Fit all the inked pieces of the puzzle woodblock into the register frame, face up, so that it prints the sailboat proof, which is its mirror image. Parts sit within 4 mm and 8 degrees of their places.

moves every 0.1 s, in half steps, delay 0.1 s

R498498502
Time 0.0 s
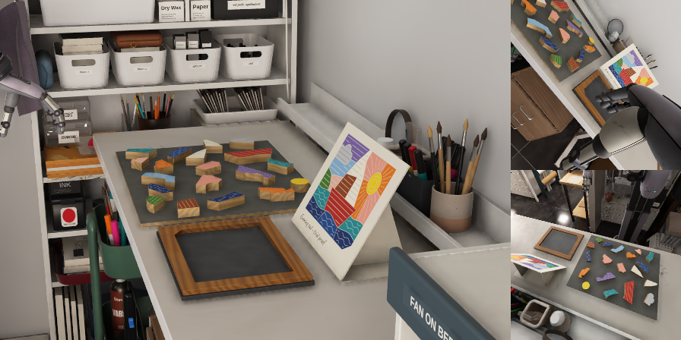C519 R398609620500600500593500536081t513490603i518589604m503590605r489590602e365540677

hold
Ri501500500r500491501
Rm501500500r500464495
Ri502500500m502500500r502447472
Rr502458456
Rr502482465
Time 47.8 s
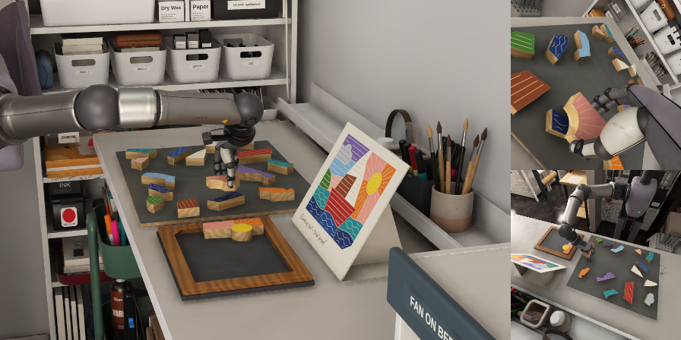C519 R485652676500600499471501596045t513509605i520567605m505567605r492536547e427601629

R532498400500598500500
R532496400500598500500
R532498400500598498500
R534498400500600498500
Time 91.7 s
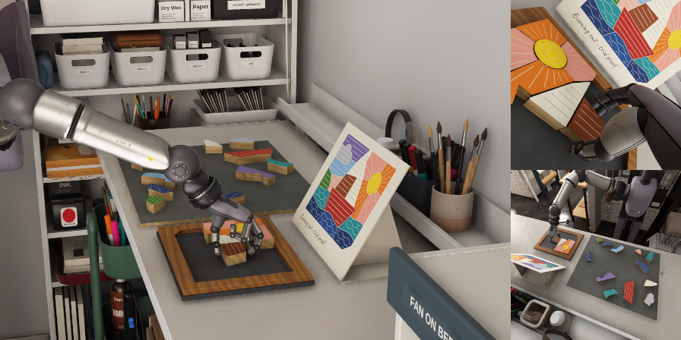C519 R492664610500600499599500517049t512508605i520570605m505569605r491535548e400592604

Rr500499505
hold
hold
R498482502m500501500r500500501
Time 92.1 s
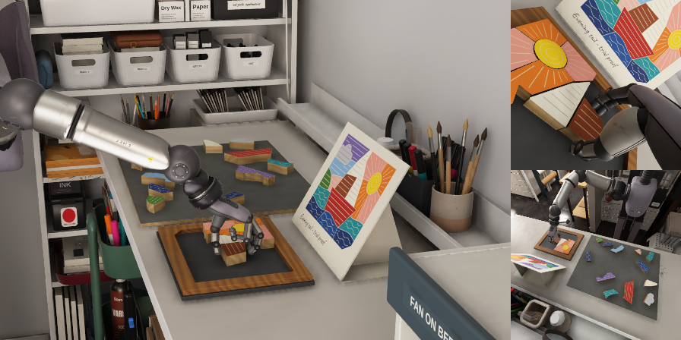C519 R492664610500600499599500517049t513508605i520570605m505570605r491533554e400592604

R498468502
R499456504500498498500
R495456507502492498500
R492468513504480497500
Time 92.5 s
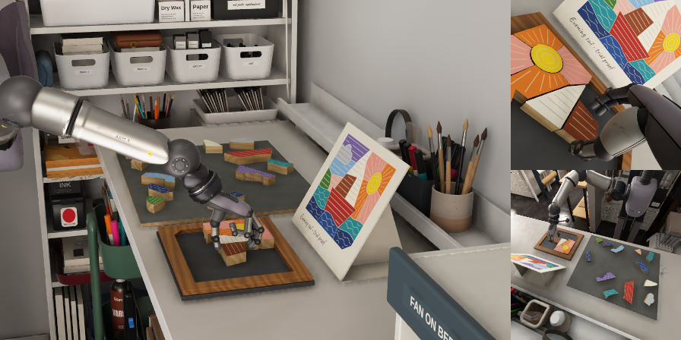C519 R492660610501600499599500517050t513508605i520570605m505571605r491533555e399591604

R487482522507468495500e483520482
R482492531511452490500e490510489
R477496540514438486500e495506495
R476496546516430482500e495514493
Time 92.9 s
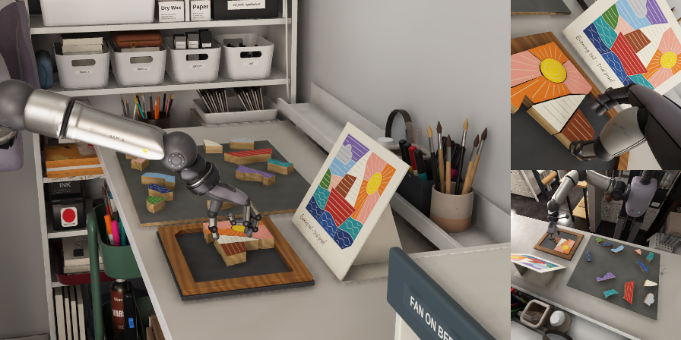C519 R490657613503600503595496532050t513508605i520570605m505571605r491533555e396592602

R476498546515428480500e498530488
R478498544513432478500e500538486
R479498539511438480500e503536490
R482498531508452483500e503532492
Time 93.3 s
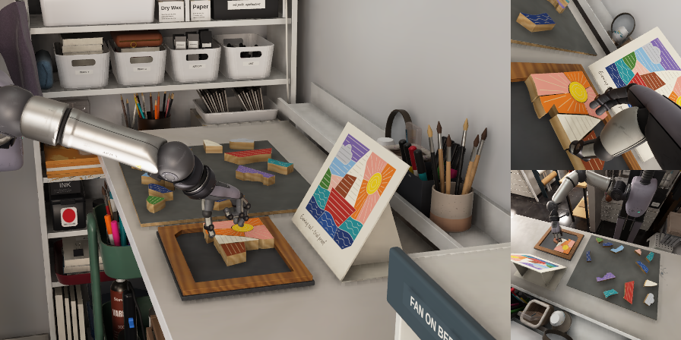C519 R486656620510599513575484564050t513508605i520570605m505571605r491533555e396595601

R487500522504466487500e503524495
hold
R495498507
hold
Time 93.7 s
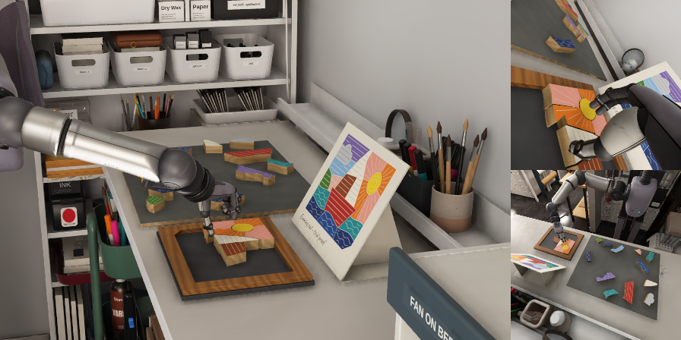C519 R485656625514597519557476578050t513508605i520570605m505571605r491533555e396600600

hold
hold
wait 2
R500500502
R501500504
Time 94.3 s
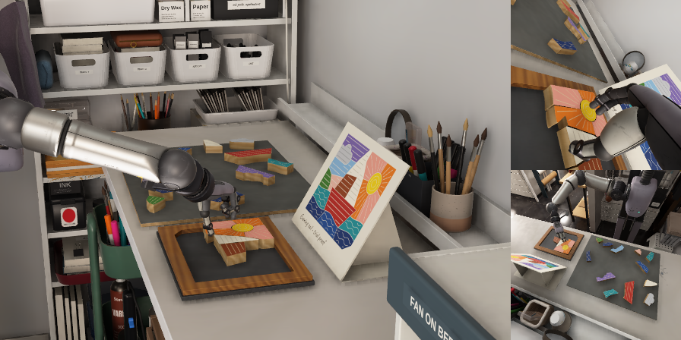C519 R484656625514597519556476579050t513508605i520570605m505571605r491533555e396600600

hold
hold
hold
R499508504
R499518504
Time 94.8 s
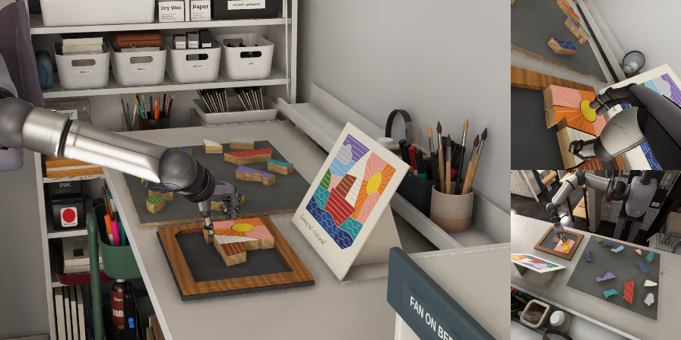C519 R485656625514597519556476579050t513508605i520570605m505571605r491533555e396600600

R499524504
R501524504
R503518504
R507510505
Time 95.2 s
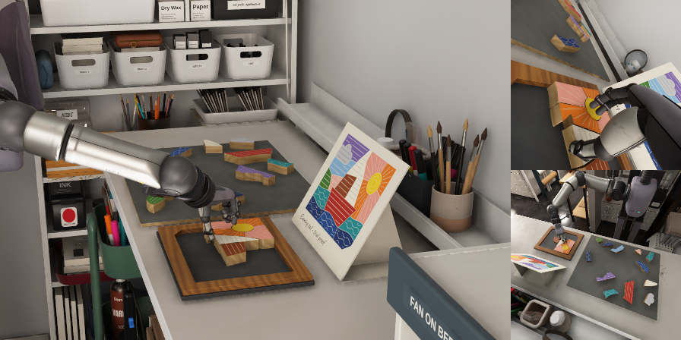C519 R485660625514597519556476579050t513508605i520570605m505571605r491533555e397601600

R509504505
R509502505
hold
R505498503
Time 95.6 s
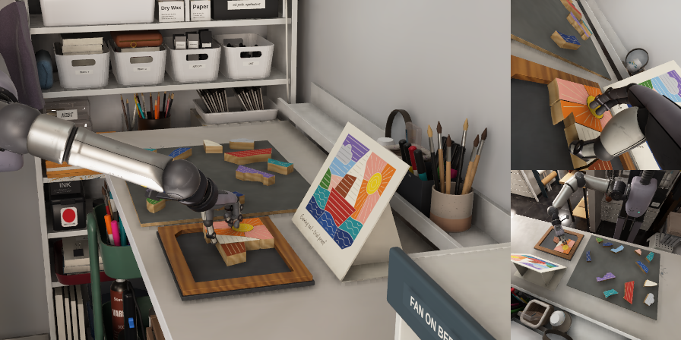C519 R486662626514597519556476579050t513508605i520570605m505571605r491533555e398602600

hold
hold
R498498502
hold
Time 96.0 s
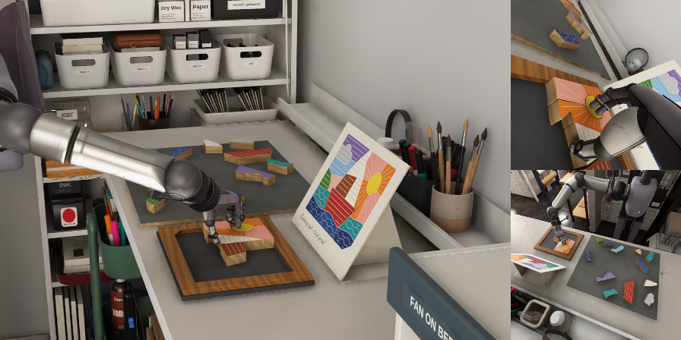C519 R487661626514597519556476579050t513508605i520570605m505571605r491533555e399602601

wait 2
Re499510496
Re495526491
Re492538487
Re492544487
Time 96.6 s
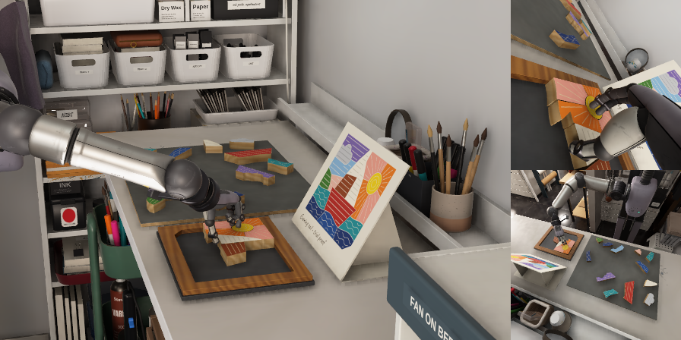C519 R487661626514597519556476579050t513508605i520570605m505571605r491533555e399603600

R498498500500500500500e488546488
Re495540491
Re495532493
Re497524494
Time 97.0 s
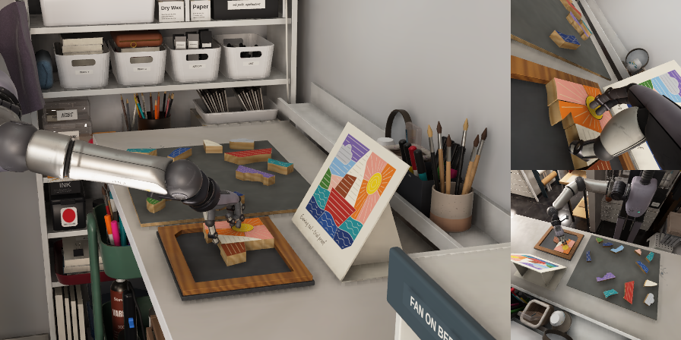C519 R487661626514597519556476579050t513508605i520570605m505571605r491533555e397610598

hold
hold
Re500510498
Re500510498
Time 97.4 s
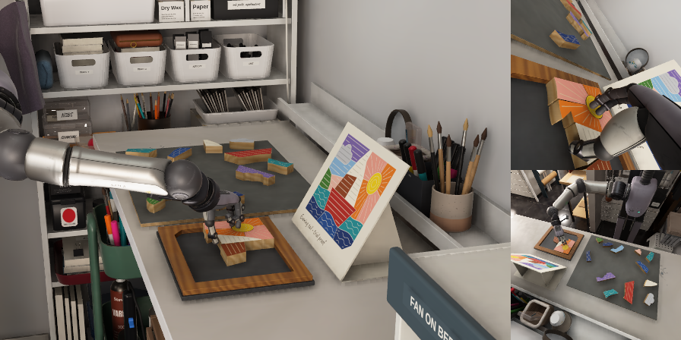C519 R487661626514597519556476579050t513508605i520570605m505571605r491533555e396613598

hold
Re502506502
R498492502i500499500m500498500
R500478502t500505500i500498500
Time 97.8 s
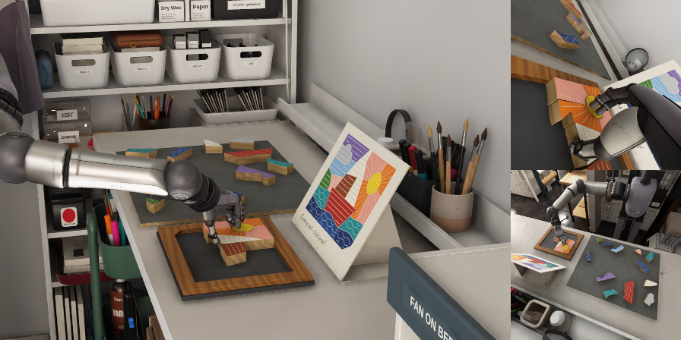C519 R486662626514597519556476579050t513508605i520570605m505571605r491533555e396615597

R501464504t500502500e500498498
R503454510t500502500e502496500
R510452527500502502500t500506500i500496500m500496500r500500499e510492503
R522458555498504502500t499500500i500499500m501500500r500500501
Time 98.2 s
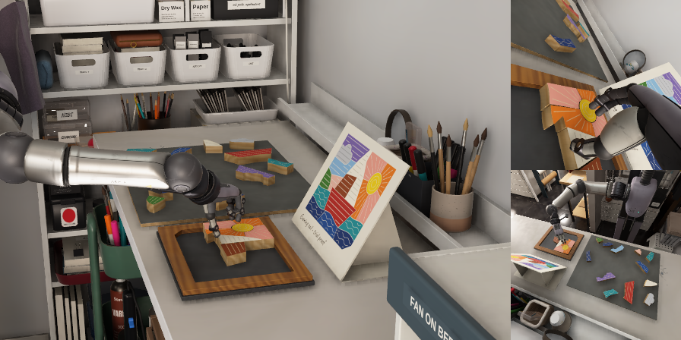C519 R487657626514597519556476579045t513511605i520569605m505569605r491533555e396615597

R537466590499506504500t500505500i500497500m500498500r500501500e539480521
R550478626497510505500t500499500i500499500m500499500r500500501e559484534
R556490654497512507500e569484547
R554498668497514507500
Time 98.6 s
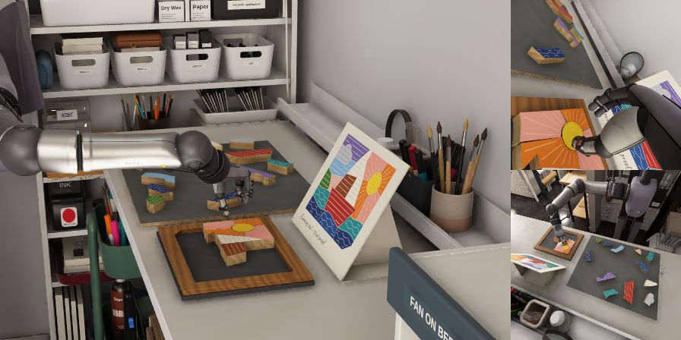C519 R492651638513598518559478577039t513514605i520566605m505567605r491534555e402611600

R547498673497514505500
R539498674497514505500
R531498671497514505500
R522496671497516505500
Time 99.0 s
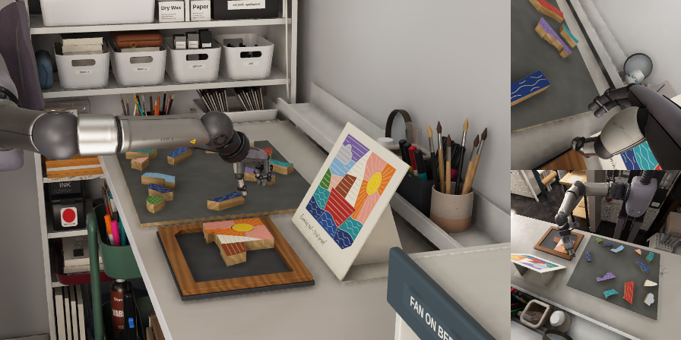C519 R500651665510598515566482573041t513513605i520566605m505566605r491533556e414607611

R512496668495516505500
R504496667495516505500e554456607
R494496667495514505500
R485498666497514505500
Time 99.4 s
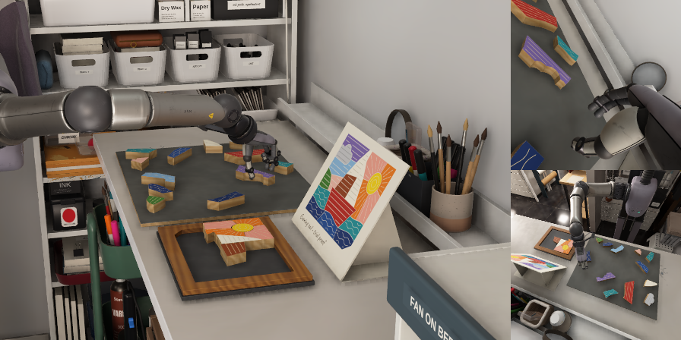C519 R504651692507599511572487568041t513513605i520566605m505566605r491533556e425599627

R477498663496514503500
R467498662494516503500
R458496662494516503500e509466634
R450496661495516505500
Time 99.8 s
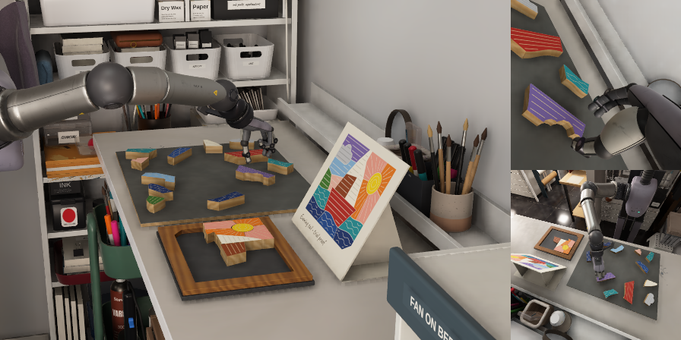C519 R501651718505600508578491562041t513513605i520566605m505566605r491533556e431592647

R440498660497514505500
R432498659497514505500
R422498659494514503500
R413498656494516503500e463504637
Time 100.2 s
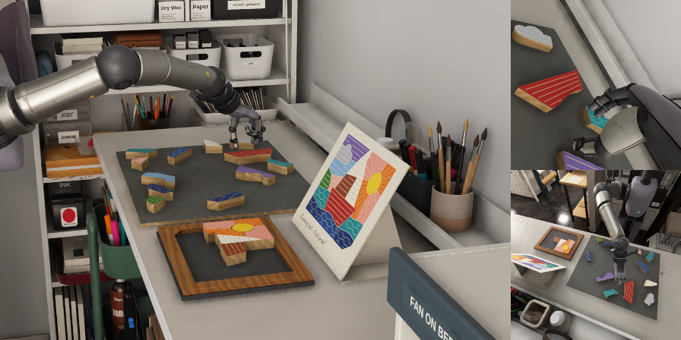C519 R493651744503600505583495556041t513513605i520566605m505566605r491533556e430589670

R406500651494514503500e458516631
R409504638496514503500
R416508617496512503500
R434510588
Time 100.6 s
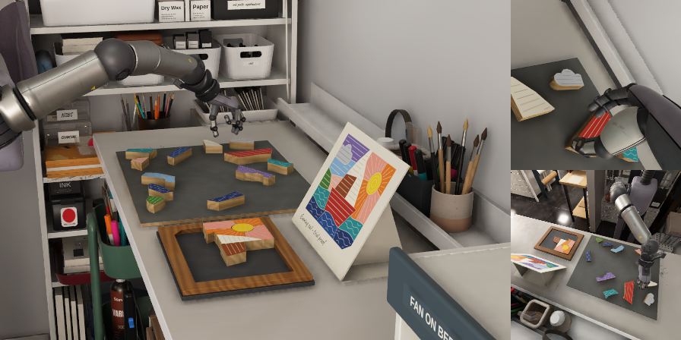C519 R479651768501600501587498548041t513513605i520566605m505566605r491533556e424590691

R452510557498504502500e477524550
R474506530e491518523
R488502512
hold
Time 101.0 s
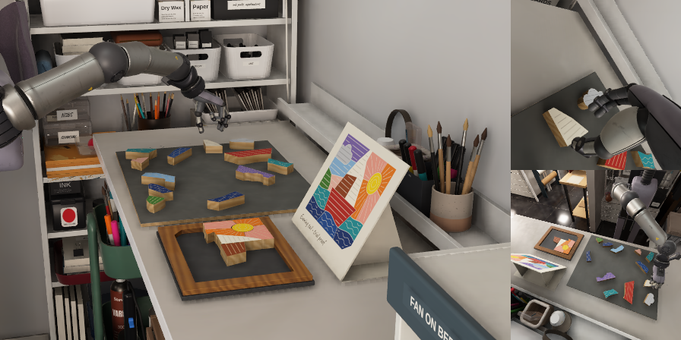C519 R470653780500600500589500545041t513513605i520566605m505566605r491533556e419594701

hold
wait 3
R499498496
hold
hold
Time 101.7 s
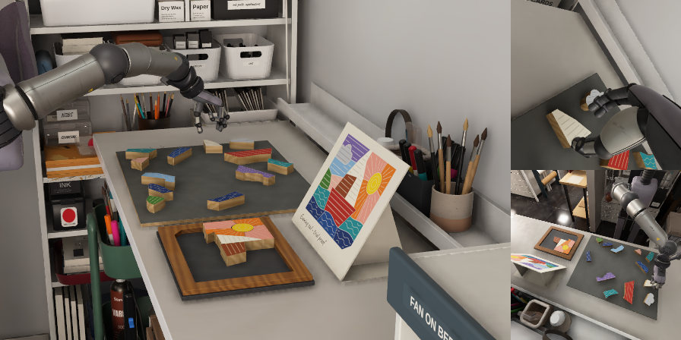C519 R470653781500600500589500545041t513513605i520566605m505566605r491533556e419594702

hold
hold
R498516500
R498532502500502500500
R496542503
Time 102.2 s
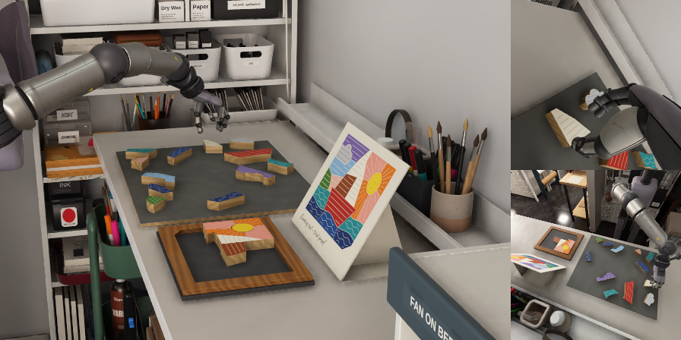C519 R470654780500600500589500545041t513513605i520566605m505566605r491533556e419594701

R498540502
R498536500
R498530500
R498522500
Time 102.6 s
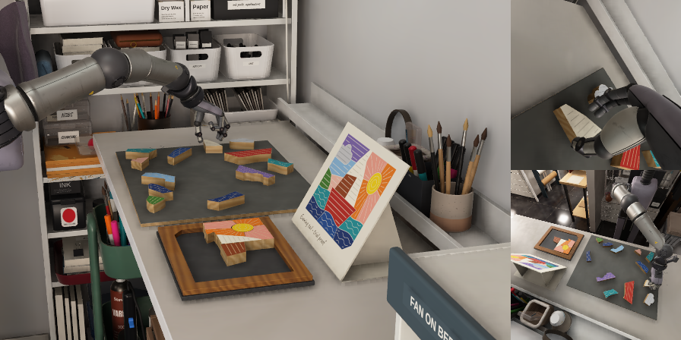C519 R470660781500600500590500545041t513513605i520566605m505566605r491533556e419597703

R498514500
R498508498
hold
hold
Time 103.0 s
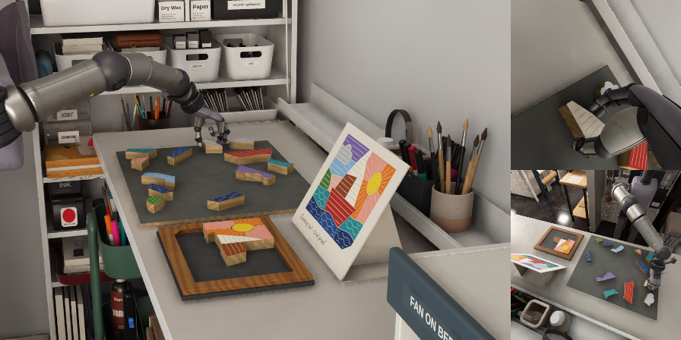C519 R470664781500600500590500545041t513513605i520566605m505566605r491533556e419599703

hold
R498498500t500504500i500496500m500496500
Rt500505500i500495500m500495500
Rt500505500i500495500m500495500
Rt500505500i500495500m500495500
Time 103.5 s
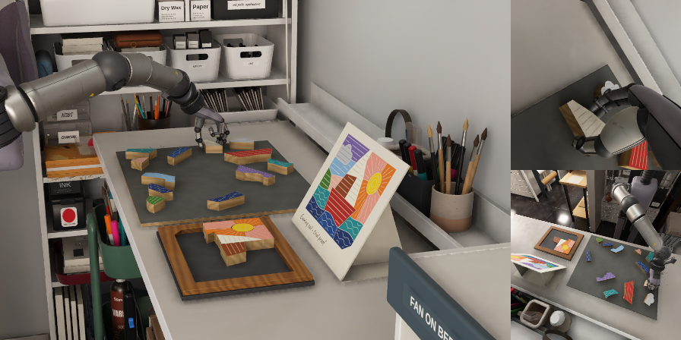C519 R470664781500600500590500545035t513515605i520563605m505563605r491533556e419599703

Rt500505500i500495500m500495500
Rt500499500i500495500m500501500
Rt500502499i500499499m500499499
Rt500508498i500498499m500497499r500500499
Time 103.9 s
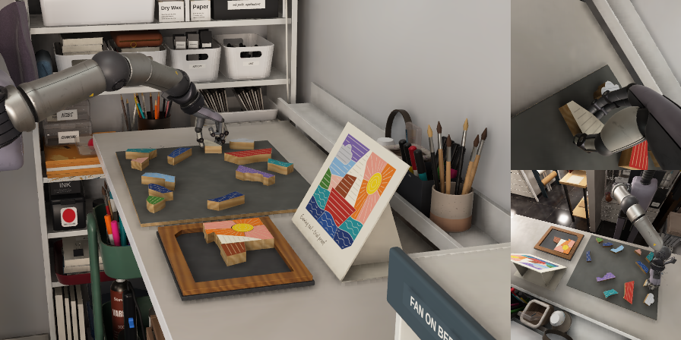C519 R470664781500600500590500545029t513517605i520558606m505560606r491533556e419599703

Rt501513497i499497499m500494498r500500497
Rt501513497i499495499
R498496500m500494498r500500497
R498486500t501511498
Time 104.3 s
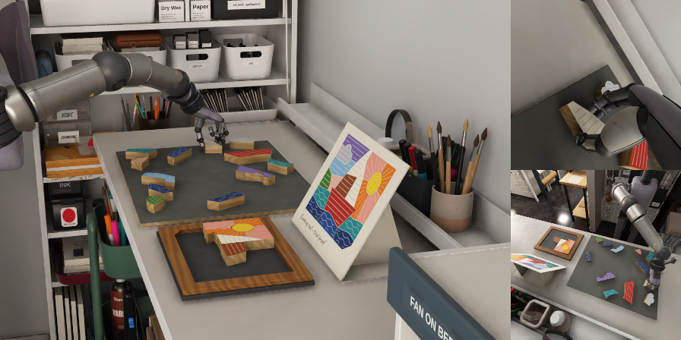C519 R470664781500600500590500545027t513519604i520558605m505560605r491534553e419599703

R498474498r500500498
R499462492r500500498
R501456482500504500500
R508452454502512500500t500511498r500501498e510454458
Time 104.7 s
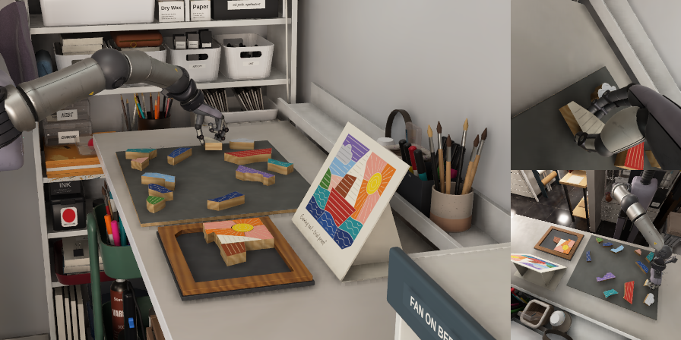C519 R470661780500600500589500545027t513520604i520558605m505560605r491534551e419597703

R515452423504520501500
R522462386505530503500
R527476353507536505500r500501498
R531488334507542505500e510428389
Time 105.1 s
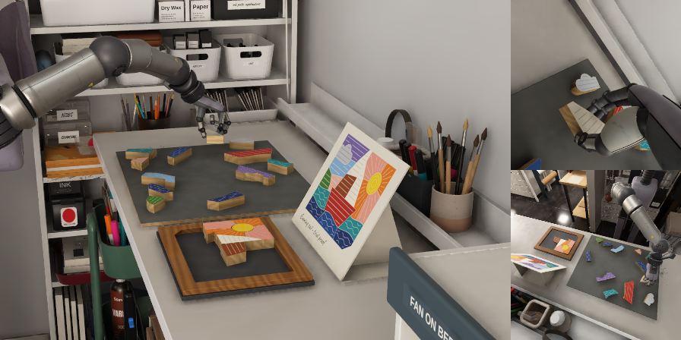C519 R472654770500600502593500536027t513519604i520558605m505560605r491535549e421588694

R531494324507544507500e508440386
R533498323507546507500e502452387
R533500322505546507500e498462389
R533500322505546509500
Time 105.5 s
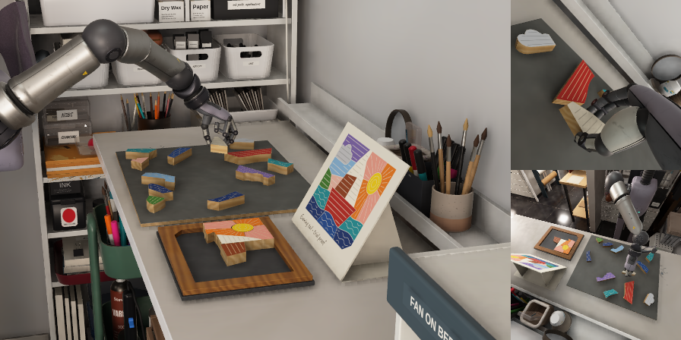C519 R477652743497600507599502513027t513520604i520558605m505560605r491535547e422577676

R533500323505544509500
R531500324505544509500e489486395
R531500324503544510500e487494397
R531498324503546510500e485502397
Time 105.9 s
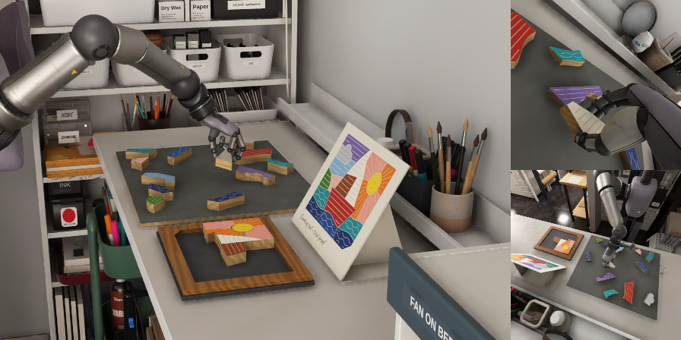C519 R483652714495599511599506488027t513520604i520558605m505560605r491535547e421573658

R533498323503546510500e484510401
R534500325504544512500e483516408
R534500325504544512500e484522413
R534500325504544512500e485526421
